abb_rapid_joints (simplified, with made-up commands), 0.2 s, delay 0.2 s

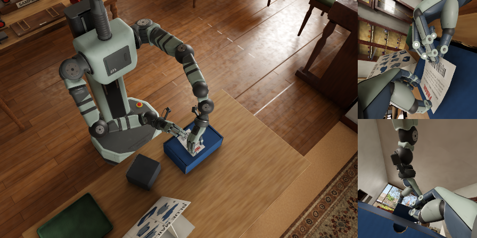R joints 49 14 92 91 -72 29 -137, 600 19 884, 89 34 -31, 40 -24 89, 0, tips 12 34 104, 20 40 105, 5 45 104, -9 36 47. L joints 101 7 74 40 43 -33 -131, 685 21 879, 38 0 -93, -7 100 -3, 44, tips 12 -11 104, 18 -67 105, 4 -68 105, -10 -68 102. Torso joints 606. Base. Camera 1063 -432 2017, -40 36 -84, 66 75 1
T_ROB_R: MoveAbsJ [48.7,14.3,92.2,91.1,-71.8,28.6,-137.0], v10, fine, tool0;
T_ROB_R: g_MoveTo 0.0;
T_ROB_R: Set_thumb [12.2,34.1,104.0];
T_ROB_R: Set_index [20.2,40.1,104.8];
T_ROB_R: Set_middle [5.0,44.6,104.2];
T_ROB_R: Set_ring [-8.6,36.5,46.5];
T_ROB_L: MoveAbsJ [101.2,7.4,73.7,40.2,42.7,-32.7,-130.6], v10, fine, tool0;
T_ROB_L: g_MoveTo 43.7;
T_ROB_L: Set_thumb [12.4,-11.2,104.4];
T_ROB_L: Set_index [17.7,-67.3,105.4];
T_ROB_L: Set_middle [3.8,-67.8,104.9];
T_ROB_L: Set_ring [-10.1,-68.1,101.9];
Set_torso [605.9];
Set_base [0.0,0.0,0.0];

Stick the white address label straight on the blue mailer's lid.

T_ROB_R: MoveAbsJ [48.6,14.2,92.2,90.9,-71.8,28.5,-136.9], v10, fine, tool0;
T_ROB_R: g_MoveTo 0.4;
T_ROB_R: Set_thumb [17.0,48.9,98.0];
T_ROB_R: Set_index [17.2,31.1,101.2];
T_ROB_R: Set_middle [4.5,38.0,100.6];
T_ROB_L: MoveAbsJ [99.3,6.2,76.8,36.6,45.6,-32.0,-135.0], v80, fine, tool0;
T_ROB_L: g_MoveTo 43.9;
T_ROB_L: Set_thumb [12.5,-11.3,104.5];
T_ROB_L: Set_index [17.6,-67.5,105.4];
T_ROB_L: Set_middle [3.8,-67.7,104.9];
T_ROB_L: Set_ring [-10.1,-67.9,101.9];
Set_torso [606.9];
Set_base [0.2,0.0,0.0];
